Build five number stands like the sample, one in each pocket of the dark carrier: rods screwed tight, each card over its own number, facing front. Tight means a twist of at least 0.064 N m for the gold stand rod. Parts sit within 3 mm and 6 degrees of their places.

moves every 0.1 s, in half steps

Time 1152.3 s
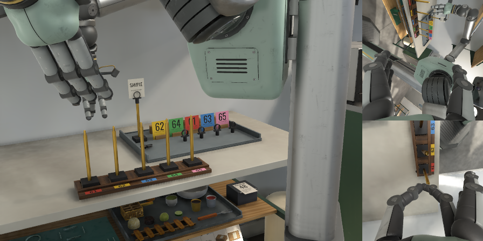C515 R427567529501600492540493409000t500493644i523588640m500503646r477587641e487471573 L467506381518547587492413549126t500576645i523426647m500426647r477426647e540452330

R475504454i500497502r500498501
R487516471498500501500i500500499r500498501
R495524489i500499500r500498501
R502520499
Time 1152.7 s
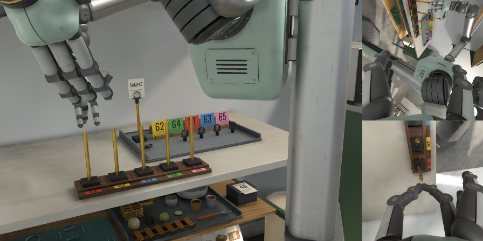C515 R424571524501600492540492409000t500493644i523585642m500503646r477584643e482473568 L467506380517547587492413549126t500576645i523426647m500426647r477426647e540452330

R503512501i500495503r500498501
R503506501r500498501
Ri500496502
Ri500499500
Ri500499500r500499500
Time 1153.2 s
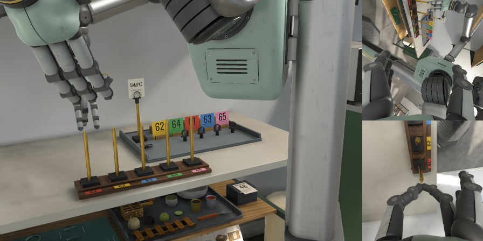C515 R424572524501600492540492409000t500493644i523580644m500503646r477582644e481475568 L467506380517547587492413549126t500576645i523426647m500426647r477426647e540452330

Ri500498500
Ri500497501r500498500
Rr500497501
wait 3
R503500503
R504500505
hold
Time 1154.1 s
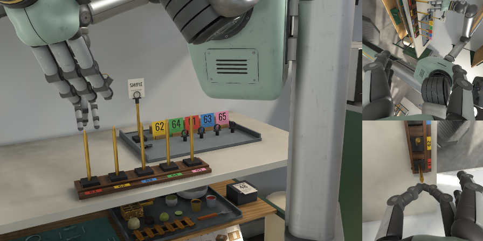C515 R424572524501600492540492409000t500493644i523578645m500503646r477578645e482475568 L467506381517547587492413549126t500576645i523426647m500426647r477426647e540452330

hold
hold
R504494500t500524484i500502499m500463470r500502499
R504488500t500509494i500511494m500483488r500511494
R505482502t500489500i500516491m500510499r500521487
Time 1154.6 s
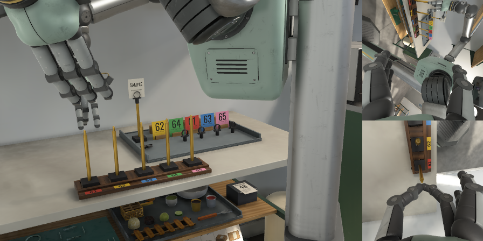C515 R424571524501600492540492409000t500492643i523580644m500503646r477581643e482474568 L467506381517547587492413549126t500576645i523426647m500426647r477426647e540452330

R510480509t500482502i500519488m500520501r500517489
R520484526t500484502i500516489r500512492
R529492542503500501500r500507495
R540496557i500505496r500505496e537490534
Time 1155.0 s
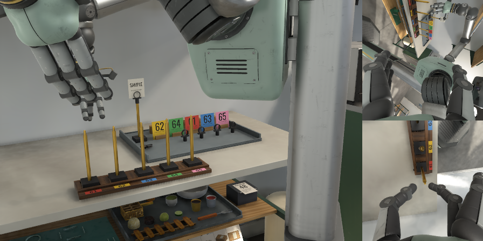C515 R427568529500600492540493409026t500477645i523601630m500521646r477600631e486472572 L467506380517547587492413549126t500576645i523426647m500426647r477426647e540452330

R548498564503498501500
R550498570504498500500
R552500573m500501500
R553496575504498500500r500502498
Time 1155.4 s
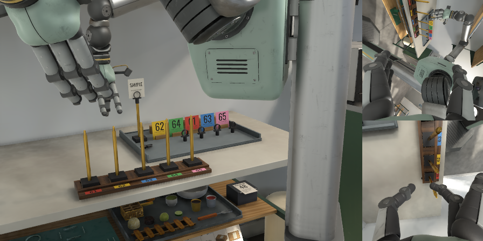C515 R438568543500600495541495409030t500475645i523603629m500523646r477601631e497471582 L467506381517547587492413549126t500576645i523426647m500426647r477426647e540452330

R555496574
R555498574504498500500e562498536
R553500575
R552504573504500500500
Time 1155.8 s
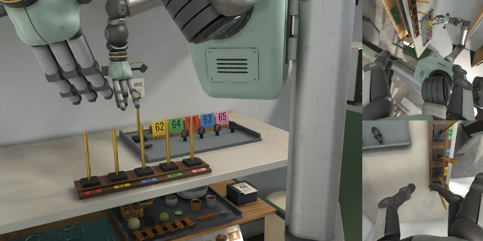C515 R449568559499600497542498409031t500475645i523603629m500524647r477601631e512472590 L467506381517547587492413549126t500576645i523426647m500426647r477426647e540452330

R553508575504500500500
R552512573
R551518571e559514520
R551526571502500499500
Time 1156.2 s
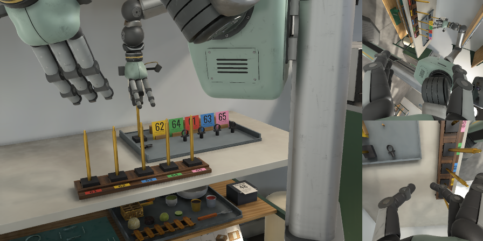C515 R460571575499600499542499409031t500475645i523603629m500524647r477601631e526475596 L467506381517547587492413549126t500576645i523426647m500426647r477426647e540452330

R549530570
R549534570
R548534569
R548534569
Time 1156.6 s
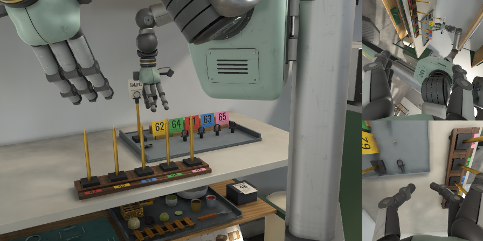C515 R470578590500600499543500410031t500475645i523603629m500524647r477601631e538481599 L467506381517547587492413549126t500576645i523426647m500426647r477426647e540452330

R548534569
R547534567
R546534565
R549534566
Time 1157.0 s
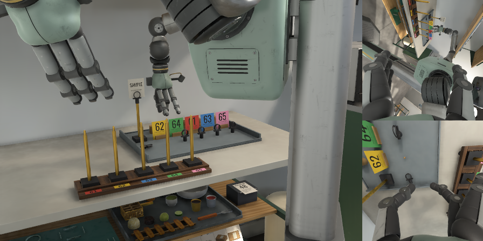C515 R480586605500600499543500410031t500475645i523603629m500524647r477601631e547486600 L467506381517547587492413549126t500576645i523426647m500426647r477426647e540452330

R549532566
R551532567
R551530565e528524499 Le499500498
R549530566
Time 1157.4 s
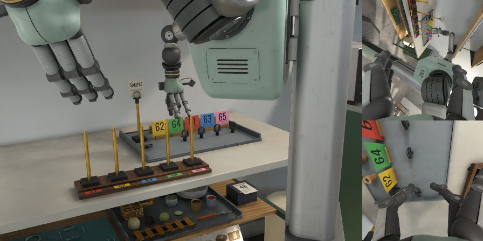C515 R490593620500600499543500410031t500475645i523603629m500524647r477601631e554491600 L467506381517547587492413549126t500576645i523426647m500426647r477426647e540452329

R548534564
R539540555
R532548543
R518560527e483522501 Le502500499
